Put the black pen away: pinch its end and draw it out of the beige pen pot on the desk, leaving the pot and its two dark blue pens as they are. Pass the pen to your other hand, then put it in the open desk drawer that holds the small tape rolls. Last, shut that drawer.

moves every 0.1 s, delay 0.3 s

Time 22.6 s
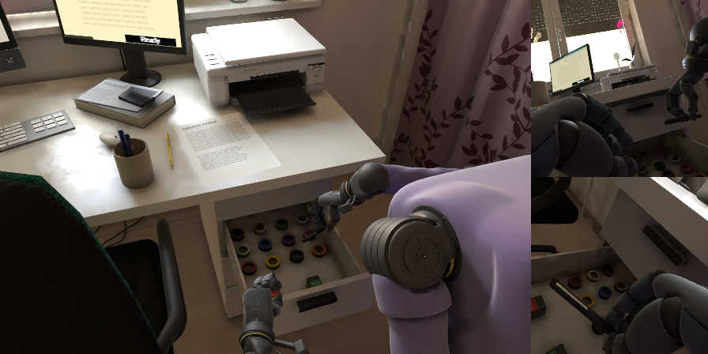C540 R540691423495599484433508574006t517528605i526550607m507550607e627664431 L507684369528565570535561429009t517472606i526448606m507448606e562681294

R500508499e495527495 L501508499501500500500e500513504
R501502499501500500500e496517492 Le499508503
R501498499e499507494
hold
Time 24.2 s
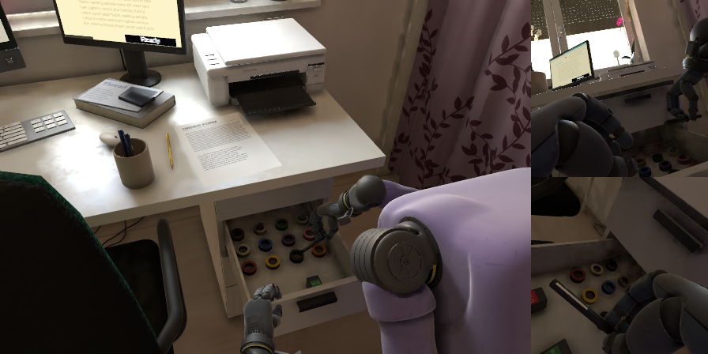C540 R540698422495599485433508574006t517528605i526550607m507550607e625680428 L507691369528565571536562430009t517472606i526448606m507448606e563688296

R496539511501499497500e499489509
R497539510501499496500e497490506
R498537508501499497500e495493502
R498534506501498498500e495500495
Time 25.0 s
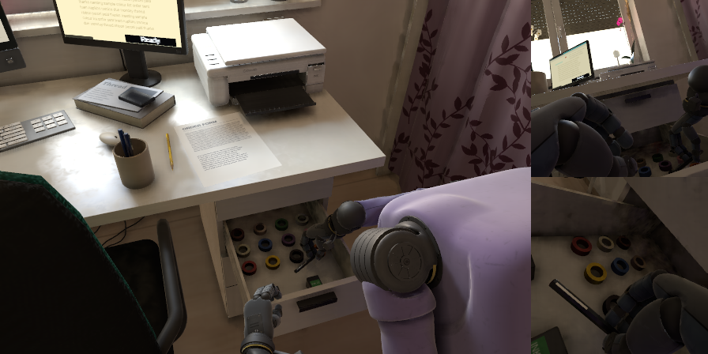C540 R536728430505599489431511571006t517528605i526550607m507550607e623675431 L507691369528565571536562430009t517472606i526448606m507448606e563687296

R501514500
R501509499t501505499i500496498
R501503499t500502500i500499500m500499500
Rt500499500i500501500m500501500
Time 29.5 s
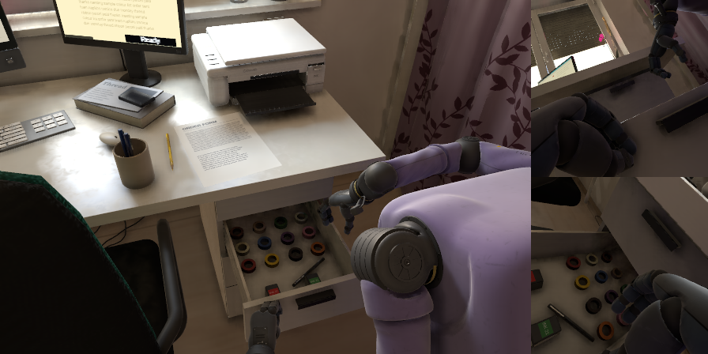C540 R548690426505599490431511571044t517510606i526570606m507570606e628652450 L507716381516560578517576438000t517465605i526458605m507458605e553690298

L486498543502500503500
L487497543
L488495543501500502500
L487495543502500503500
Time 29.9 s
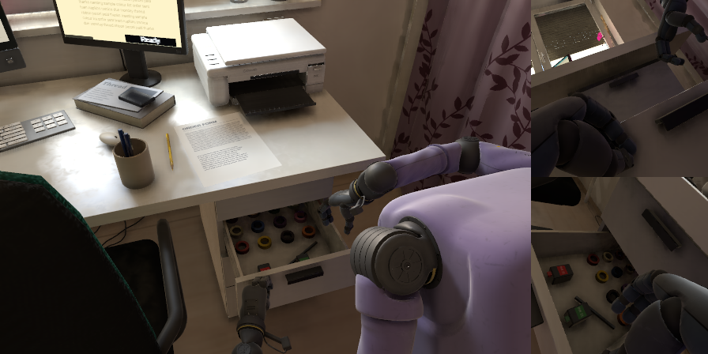C540 R548690426505599489431511571044t517510606i526570606m507570606e628652450 L501716399515559579514578439000t517465605i526458605m507458605e541695306

L487496544502500503500
L487497544502500503500e476509535
L487497544502500503500
L487498543
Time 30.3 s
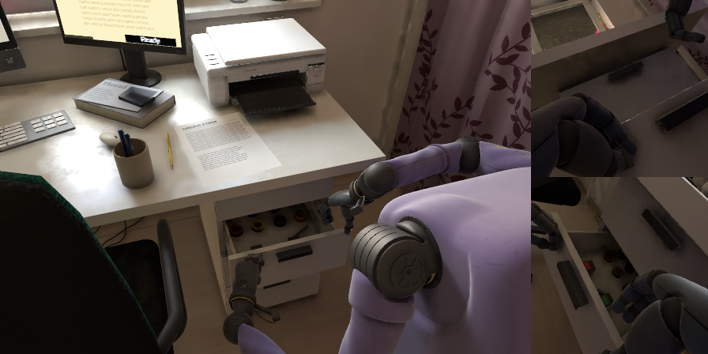C540 R548691426505599489431511571044t517510606i526570606m507570606e628652450 L495716417513558580512580441000t517465605i526458605m507458605e531700319

L487498541501500502500
L490498532501500502500
L493498522
L496498515
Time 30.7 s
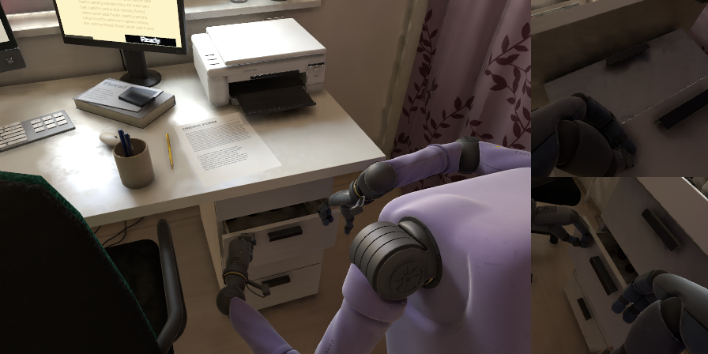C540 R548691426505599489431511571044t517510606i526570606m507570606e628652450 L489716435512557581509581442000t517465605i526458605m507458605e523703333

L497497513
L497498511
L498498509
L499498505
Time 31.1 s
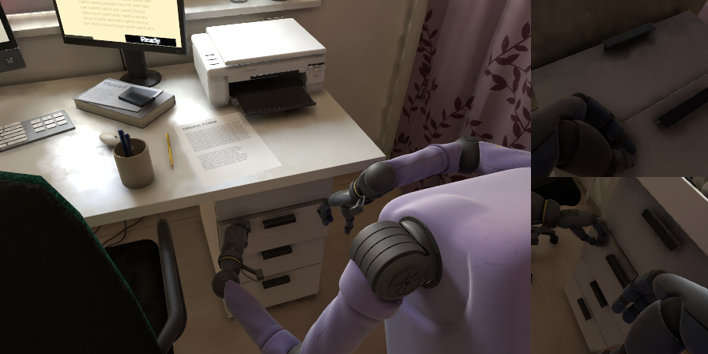C540 R548691426505599489431511571044t517510606i526570606m507570606e628652450 L486716444511557582508581442000t517465605i526458605m507458605e520703341

hold
hold
hold
hold
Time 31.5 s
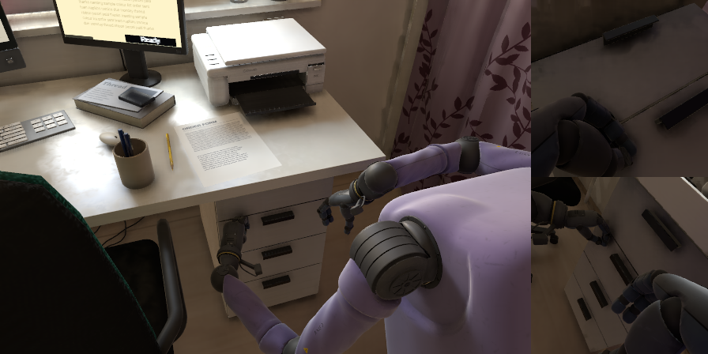C540 R548691426505599489431511571044t517510606i526570606m507570606e628652450 L486716447511557582508581443000t517463605i526460604m507460604e520703343

hold
hold
hold
hold
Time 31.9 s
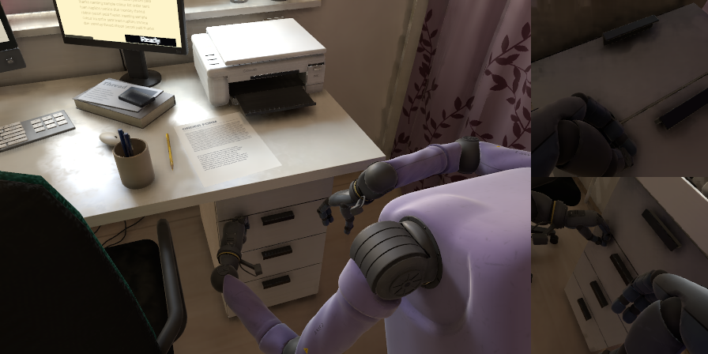C540 R548691426505599489431511571044t517510606i526570606m507570606e628652450 L486716447511557582508581443000t517464605i526460604m507460604e520703343

hold
L501495491
L501491480
L502489474t500498499i500498500m500496501e500496477
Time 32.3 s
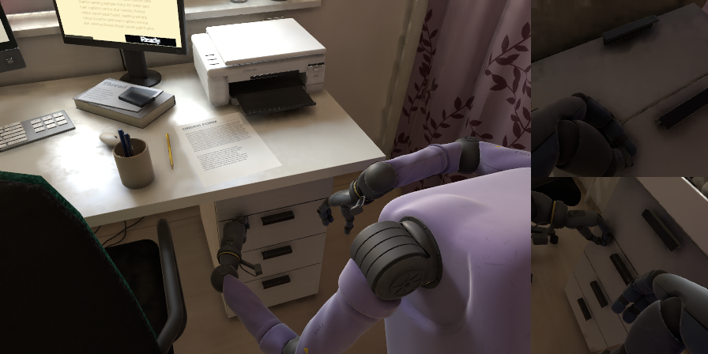C540 R548691426505599489431511571044t517510606i526570606m507570606e628652450 L486716447511557582508581443000t517464605i526460604m507460604e520703343

L502489474t500503500i500494501m500494501e501495477
L503491478t500518500i500480501m500482501e503497482
L503493481t500509501i500492501m500492501e504498486
L503494483t500516500i500485500m500485500e503498487
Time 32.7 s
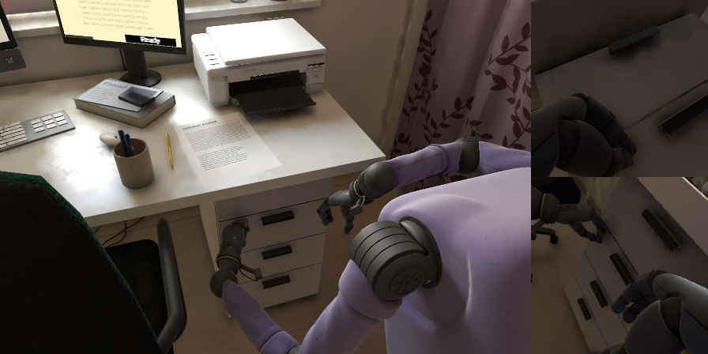C540 R548691426505599489431511571044t517510606i526570606m507570606e628652450 L486713439511557582508581442000t517463605i526457605m507457605e520702333

L502493483t500505500i500496500m500496500
L502493483t500515500i500485500m500485500
L502492483t500504500i500496500m500496500
L502493486t500514500i500487500m500487500
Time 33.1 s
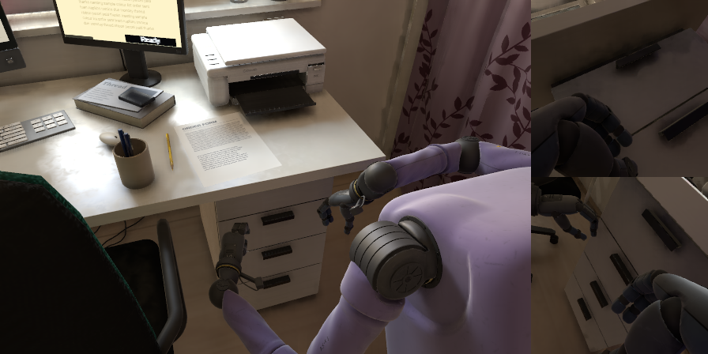C540 R548691426505599489431511571044t517510606i526570606m507570606e628652450 L487711431511557582508581443020t517478606i526442606m507442606e522700326

L502495490t500521500i500479500m500479500
L501497495t500524499i500475500m500475500
Lt500517498
hold
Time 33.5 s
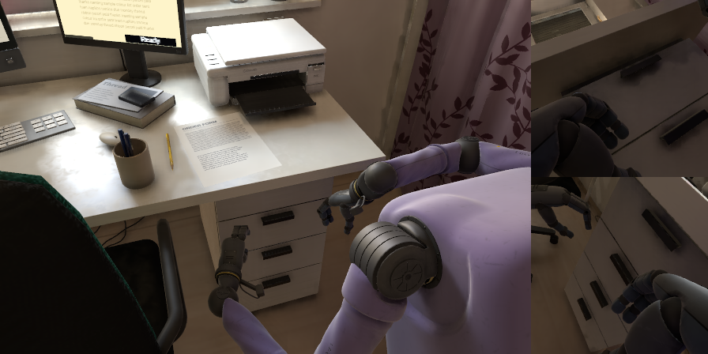C540 R548691426505599489431511571044t517510606i526570606m507570606e628652450 L487708425511557582508581442044t517489606i526430607m507430607e524699322

hold
hold
L501498499
hold
